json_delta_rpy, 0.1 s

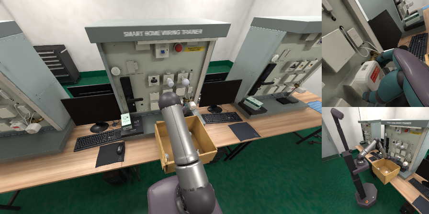R 708 -181 287, 94 -5 -34, 0 -99 15, 59, tips 16 7 125, 24 83 126, 7 79 125, -10 43 56, -22 42 51. Base. Head -12 43. Camera 25 137 950, 71 -15 -68, -20 -98 0

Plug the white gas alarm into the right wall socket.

{"arm": {"position": {"x": 8.3, "y": -4.5, "z": -8.9}, "grip": 0.46}}
